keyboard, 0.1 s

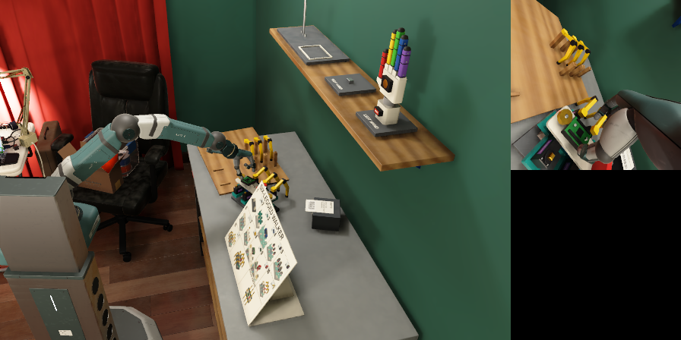R -30 1111 1538, 23 96 -15, 72 -6 69, 34, tips 15 13 124, 16 81 125, 6 43 74. Base. Camera 1258, 0 58 81, 100 0 0

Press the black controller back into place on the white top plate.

> a1 f7 k1 q1 x1
